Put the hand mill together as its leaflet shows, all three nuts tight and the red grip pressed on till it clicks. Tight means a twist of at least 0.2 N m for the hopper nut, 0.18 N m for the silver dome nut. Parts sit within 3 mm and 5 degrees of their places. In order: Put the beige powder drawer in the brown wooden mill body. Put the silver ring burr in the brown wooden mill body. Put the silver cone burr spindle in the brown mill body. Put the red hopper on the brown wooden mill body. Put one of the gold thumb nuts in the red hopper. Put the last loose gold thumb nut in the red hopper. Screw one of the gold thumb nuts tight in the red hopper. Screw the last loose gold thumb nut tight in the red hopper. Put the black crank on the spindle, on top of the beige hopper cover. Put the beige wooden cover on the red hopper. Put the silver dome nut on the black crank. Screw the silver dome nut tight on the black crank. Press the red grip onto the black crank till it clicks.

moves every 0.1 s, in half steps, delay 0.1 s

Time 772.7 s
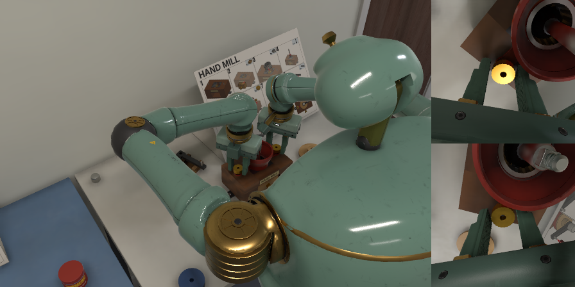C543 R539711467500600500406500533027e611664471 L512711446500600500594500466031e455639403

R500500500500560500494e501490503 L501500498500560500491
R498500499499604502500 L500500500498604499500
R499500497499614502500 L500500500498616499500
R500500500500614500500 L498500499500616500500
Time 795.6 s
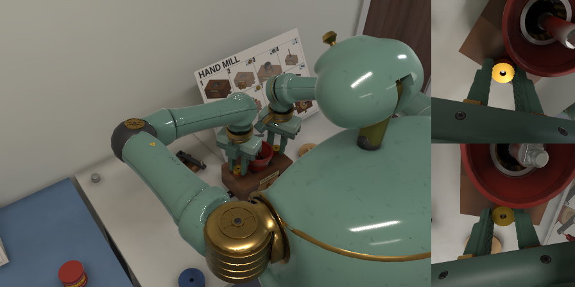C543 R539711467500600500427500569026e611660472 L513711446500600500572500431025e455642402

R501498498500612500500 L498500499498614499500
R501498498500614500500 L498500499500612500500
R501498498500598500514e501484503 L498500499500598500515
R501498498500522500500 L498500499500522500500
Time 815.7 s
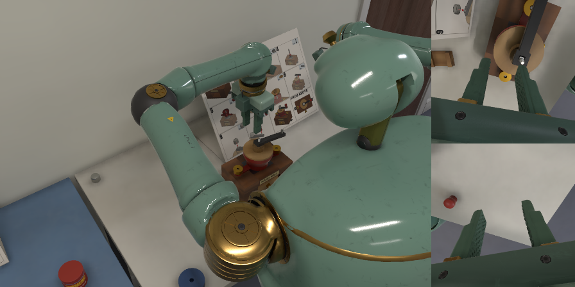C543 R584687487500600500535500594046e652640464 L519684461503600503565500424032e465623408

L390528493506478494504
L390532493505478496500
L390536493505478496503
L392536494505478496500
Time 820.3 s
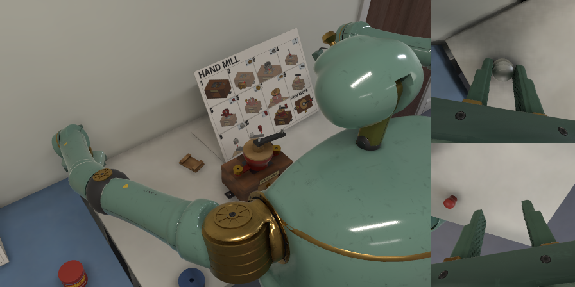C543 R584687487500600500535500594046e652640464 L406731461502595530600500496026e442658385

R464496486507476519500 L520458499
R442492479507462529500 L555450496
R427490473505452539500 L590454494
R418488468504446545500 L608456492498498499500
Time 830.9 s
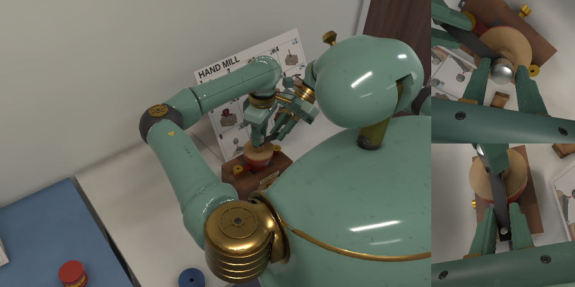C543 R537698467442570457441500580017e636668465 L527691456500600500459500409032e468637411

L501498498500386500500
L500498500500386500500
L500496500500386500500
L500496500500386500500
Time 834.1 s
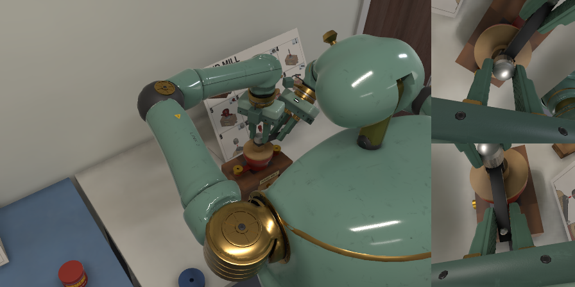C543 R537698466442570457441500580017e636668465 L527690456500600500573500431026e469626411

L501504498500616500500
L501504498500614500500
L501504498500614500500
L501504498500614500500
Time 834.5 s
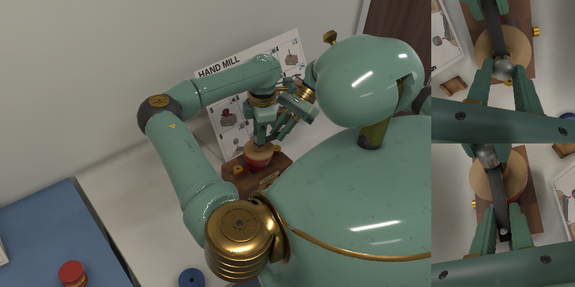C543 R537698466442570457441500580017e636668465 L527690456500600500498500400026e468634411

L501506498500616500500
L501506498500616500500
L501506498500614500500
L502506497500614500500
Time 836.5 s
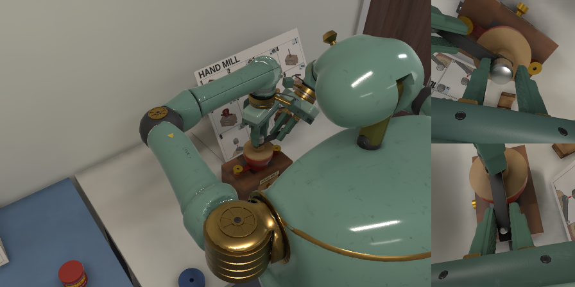C543 R537698467442570457441500580017e636668465 L527691456500600500450500413031e468638411

L501496498500386500500e501464498
L501498498500386500500
L501500498500386500500
L500498500500386500500
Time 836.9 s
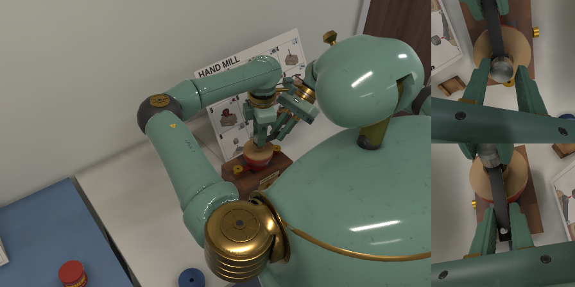C543 R537698467442570457441500580017e636668465 L527691456500600500540500408031e469628411

L500498500500386500500
L500498500500386500500
L501498498500386500500
L501496498501386498500
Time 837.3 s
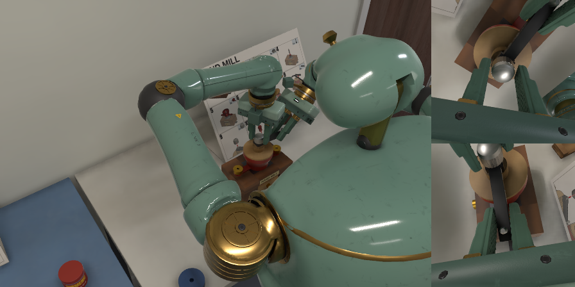C543 R537698467442570457441500580017e636668465 L527691456500600500594500467031e472619410

L501496498501386498500
L501498498498386499500
L502498501498386499500
L502498501500386500500
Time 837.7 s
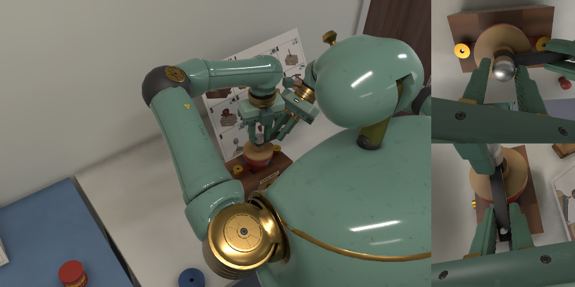C543 R537698466442570457441500580017e636668465 L527691456500600500592500538031e474612409

L501498498500386500500
L501498498501386498500
L501498498501402498494
L500498500500478500500
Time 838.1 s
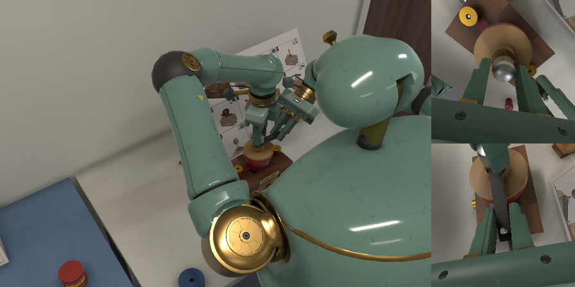C543 R537698467442570457441500580017e636668465 L527691456501600500525500597031e482602408

L501500498500562500493
L498500499500606500500
L498500499500616500493e471536505
L498500499502616501504
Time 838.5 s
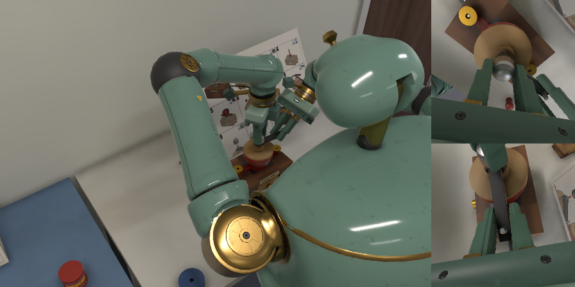C543 R537698467442570457441500580017e636668465 L527691456501600500553500585026e478607409

L501502498502616501500
L501502498500614500500
L498502499500614500500
L498502499500614500500
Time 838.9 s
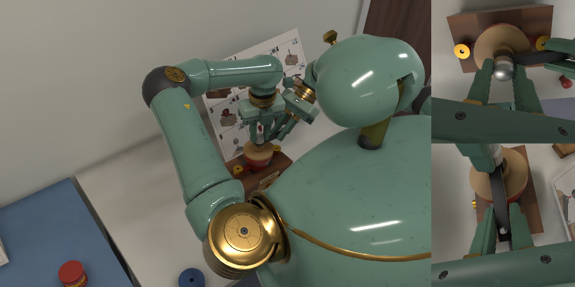C543 R537698466442570457441500580017e636668465 L527691456500600500600500507026e472617410

L501502498500614500500
L501502498500614500500
L501504498500614500500
L501504498500616500500
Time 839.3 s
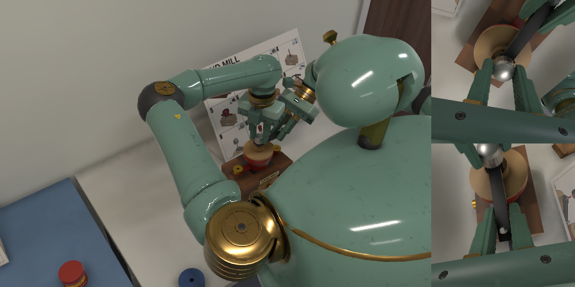C543 R537698467442570457441500580017e636668465 L527691456501600500572499431025e469626411

L501504498500616500500
L501504498500614500500
L499504497500614500500
L499504497500614500500
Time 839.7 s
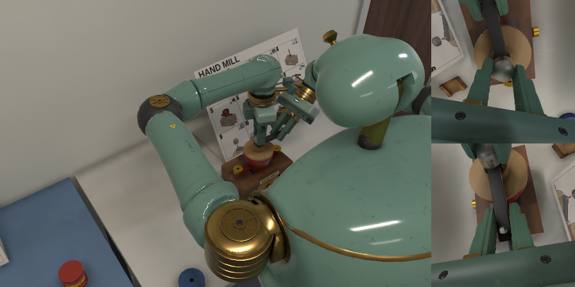C543 R537698466442570457441500580017e636668465 L527691456500600500498500400025e468635411

L501504498500614500500
L501504498500616500500
L501506498500608500500
L501506498500568500500
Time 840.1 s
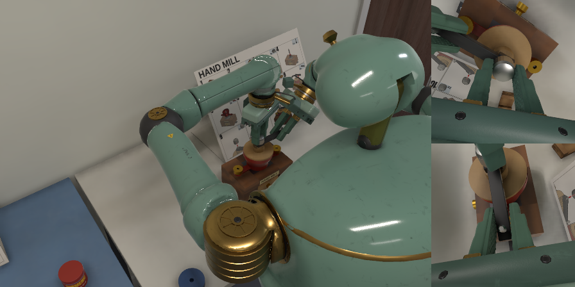C543 R537698467442570457441500580017e636668465 L527691456500600500425500434025e469642411

L501504498500526500500
hold
hold
L501506498500546500500
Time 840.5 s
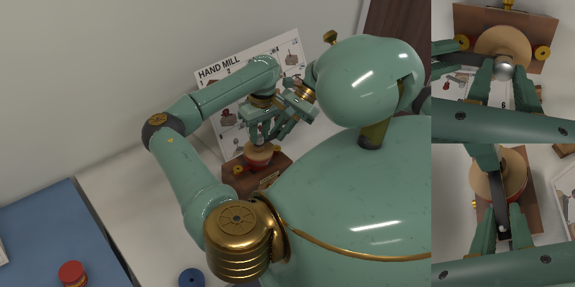C543 R537698466442570457441500580017e636668465 L527691456500600500413500451025e469643411

L501506498500592500500
L502506497500612500500e510550499
L502506497498614499500
L502506497497616501500
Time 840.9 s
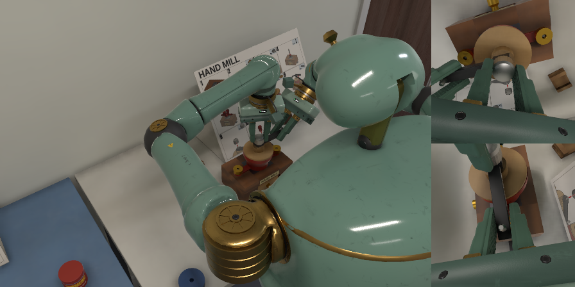C543 R537698466442570457441500580017e636668465 L527690456501600501401500511025e470651411

L501506498499600502514
L501506498500522500500
L501502498501438498492e493488500
L499498497500394500500
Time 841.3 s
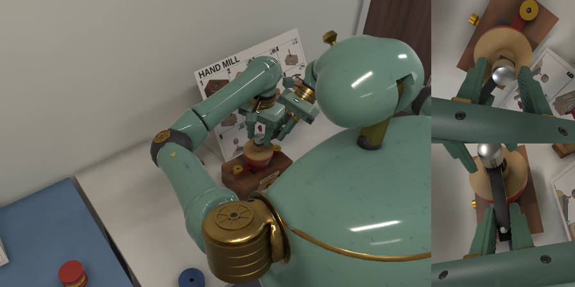C543 R537698467442570457441500580017e636668465 L527691456500600500416500555039e472655411

L499498497500386500500
L500498500500384500500
L500498500500386500500e493464500
L500498500500386500500
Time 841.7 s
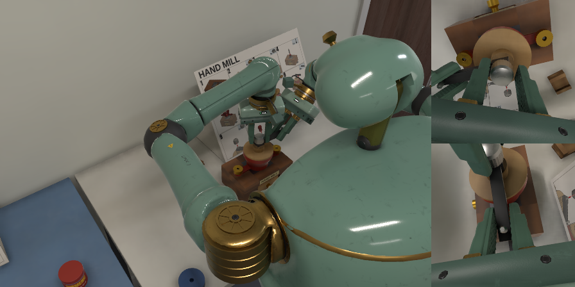C543 R537698467442570457441500580017e636668465 L527691456500600500405500469032e469645411

L501498498500386500500
L501498498500386500500
L500498500500386500500
L500498500500386500500
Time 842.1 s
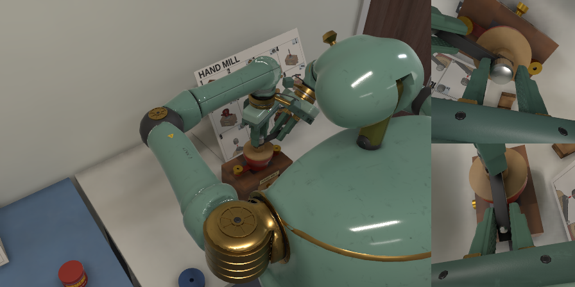C543 R537698467442570457441500580017e636668465 L527692456500600500459500409032e468636411

L500498500500386500500
L501498498500386500500e503466499
L501498498500386500500
L501498498500386500500
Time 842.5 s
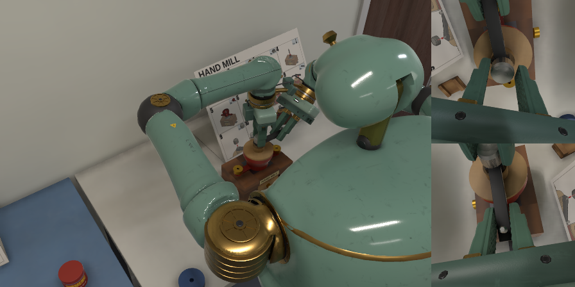C543 R537698466442570457441500580017e636668465 L527692456500600500530500405032e469630411

L500496500500386500500
L501498498500386500500
L501498498500386500500
L501498498500386500500
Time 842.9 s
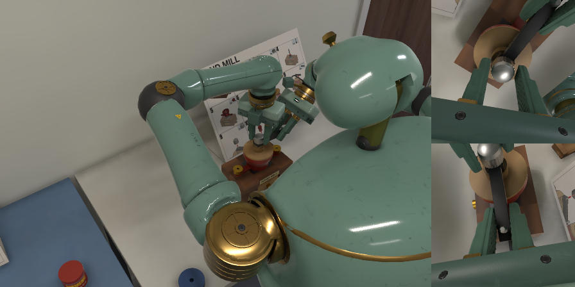C543 R537698467442570457441500580017e636668465 L527692456500600500594500467032e471619410

L500498500501386498500
L500498500501386498500
L501498498500386500500
L503496499498384499500
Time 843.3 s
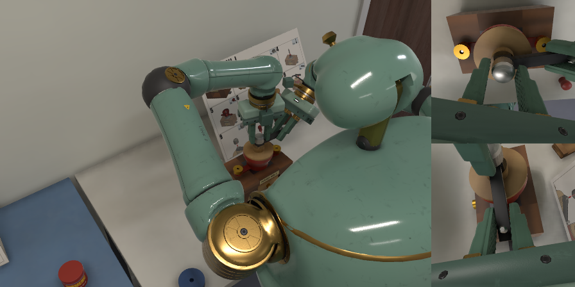C543 R537698467442570457441500580017e636668465 L527692456500600500588500547032e476611409

L503496499499386497500
L500498500501386498500
L500498500500402500494
L501498498500478500500
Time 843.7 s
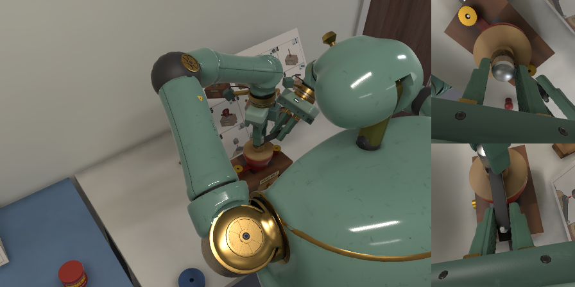C543 R537698467442570457441500580017e636668465 L527692456501600500525500597032e482603408

L501500498500562500493
L497502498500606500500
L498502499500616500493e471540507
L501502498502618501504
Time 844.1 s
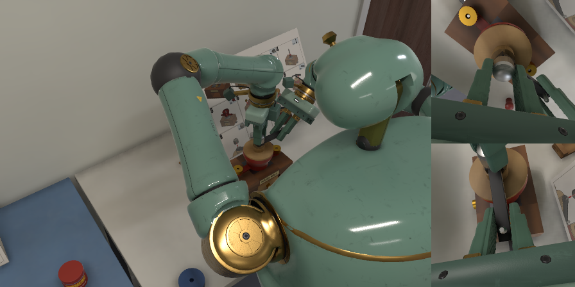C543 R537698467442570457441500580017e636668465 L527691456501600500553500585026e478607409

L501502498502616501500
L498502499500616500500
L498502499500616500500
L500502500500616500500
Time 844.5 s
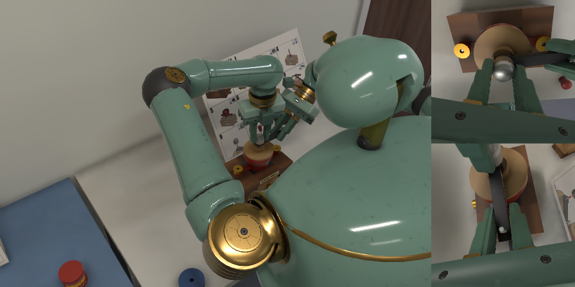C543 R537698466442570457441500581017e636668465 L527691456500600500598500518025e473615410

L501504498500616500500
L500504500500616500500
L498504499500616500500
L498504499500618500500
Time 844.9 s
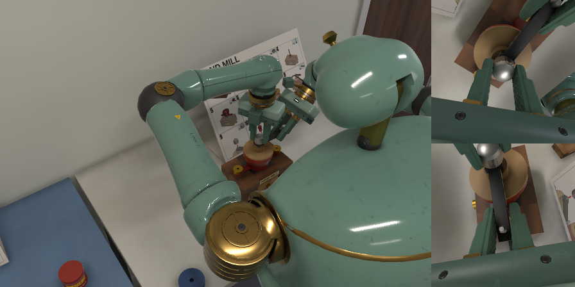C543 R537698466442570457441500580017e636668465 L527691456500600500573500432025e469626411

L501504498500618500500
L501504498500616500500
L501504498500616500500
L499506497500616500500
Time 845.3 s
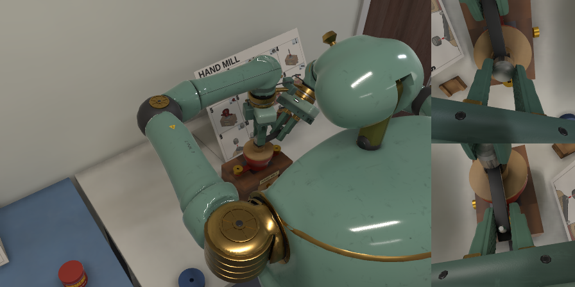C543 R537698467442570457441500580017e636668465 L527691456501600500499500400025e468635411

L498506499500616500500
L498506499500616500500
L501506498500616500500
L501506498500616500500
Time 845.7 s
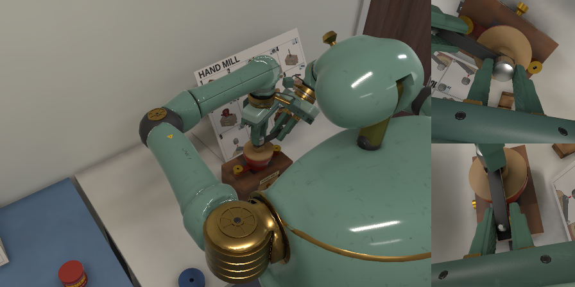C543 R537698467442570457441500580017e636668465 L527691456501600500425501433025e468643411

L501506498500618500500
L501506498500618500500e510548499
L501506498500616500500
L501506498500616500500
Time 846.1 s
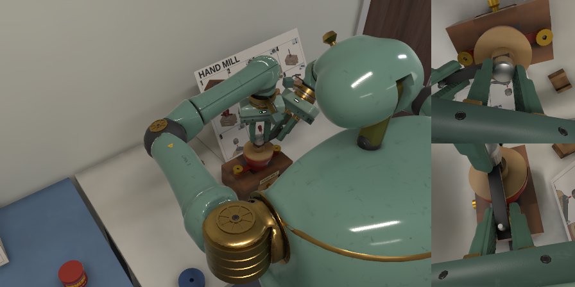C543 R537698466442570457441500580017e636668465 L527691456501600500401501511025e470651411

L499506497500602500515
L499506497500524500500e506518499
L500502500500440500491
L500500500500394500500
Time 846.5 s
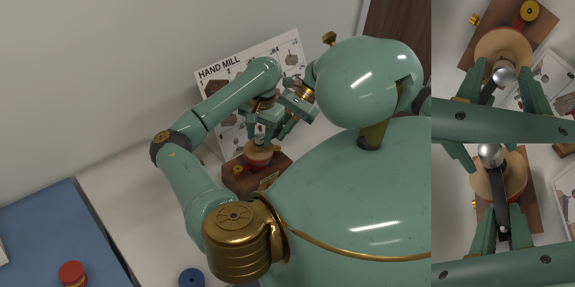C543 R537698467442570457441500580017e636668465 L527692456501600500416500555040e471655411

L500498500500386500500
L500498500500386500500e490462501
L500498500500386500500
L501498498500384500500
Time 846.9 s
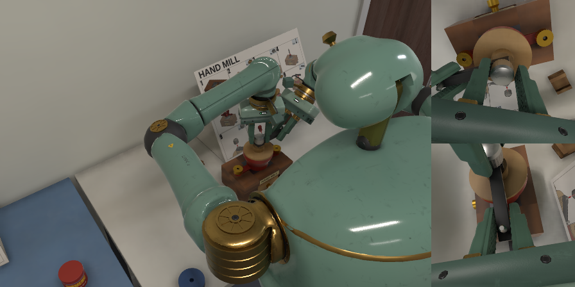C543 R537698467442570457441500580017e636668465 L527692456500600500405500469032e469645411

L499498497500384500500
L498498499500386500500e496464499
L500498500500386500500
L500498500500386500500
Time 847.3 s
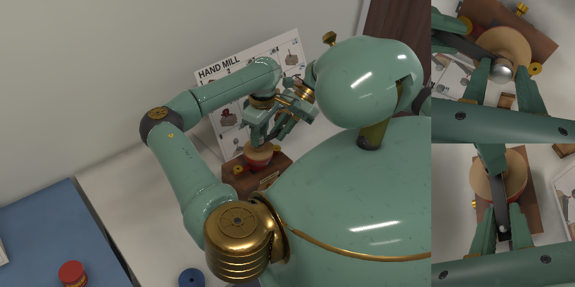C543 R537698466442570457441500580017e636668465 L527692456500600500450500414032e468639411

L501496498502386501500
L501496498500386500500
L501498498500394500500
L500500500500432500500
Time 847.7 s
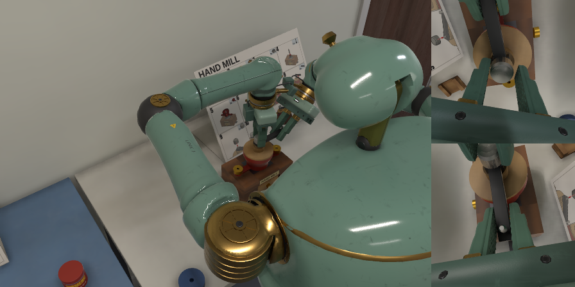C543 R537698467442570457441500580017e636668465 L527692456500600500539500408032e469628411

L500500500500474500500
hold
hold
L501498498500456500500
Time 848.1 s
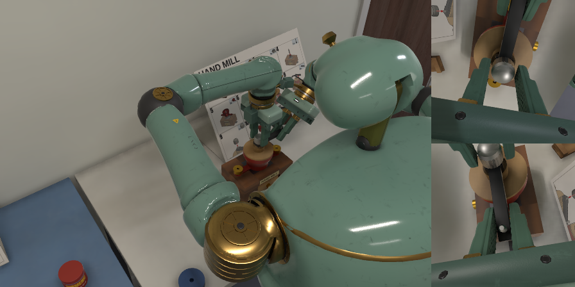C543 R537698467442570457441500580017e636668465 L527692456500600500557500418032e469627411

L501498498500408500500
L501496498501388498500
L501498498501386498500
L500498500500386500500
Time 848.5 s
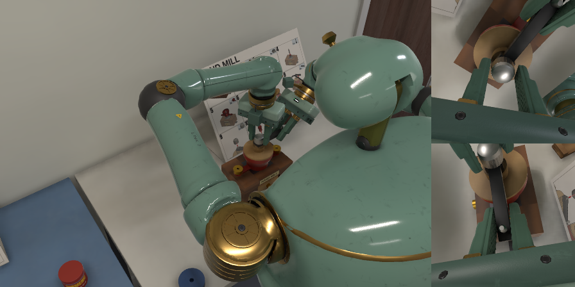C543 R537698467442570457441500580017e636668465 L527692456500600500594500467032e471619410

L500498500500386500500
L503498499500386500500
L501498498500384500500
L500496500501386498500
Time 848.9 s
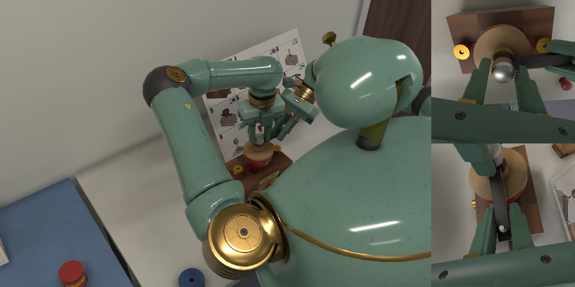C543 R537698467442570457441500580017e636668465 L527692456500600500593500538032e475612410

L500496500501386498500
L501498498499386497500
L503498499498402499494
L500498500500478500500
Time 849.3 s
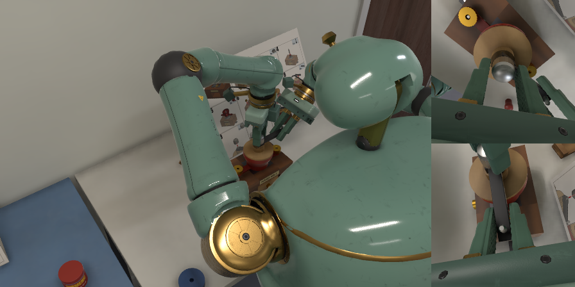C543 R537698467442570457441500580017e636668465 L527692456501600500534500594032e480604408

L500498500502562501493
L498500499500606500500
L498500499500616500493
L499500497500616500504
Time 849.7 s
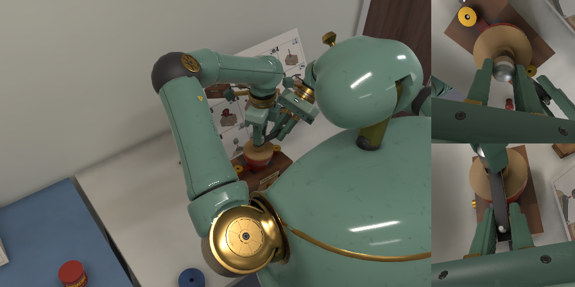C543 R537698467442570457441500580017e636668465 L527692456500600500553500584026e478607409

L499502497502616501500
L501502498500614500500
L500502500500614500500
L500502500500614500500
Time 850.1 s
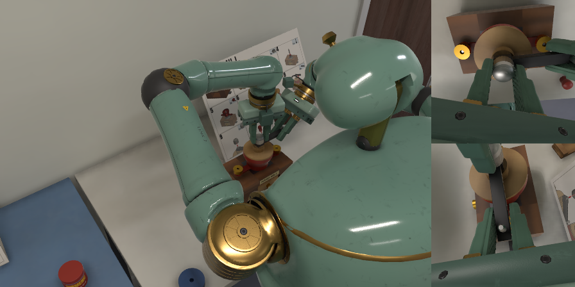C543 R537698466442570457441500580017e636668465 L527692456500600500600500507026e472618410

L499502497500614500500
L499504497500616500500
L501504498500616500500
L501504498500614500500
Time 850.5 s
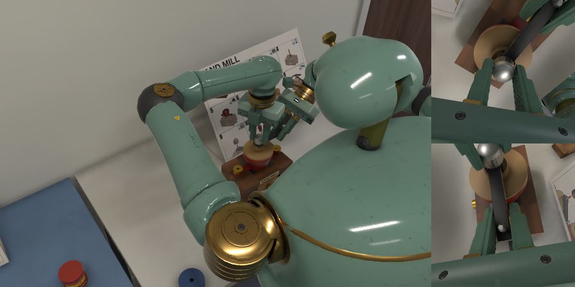C543 R537698466442570457441500580017e636668465 L527691456500600500572500431026e469627411

L501504498500614500500
L501504498500614500500
L501504498500616500500
L501504498500616500500
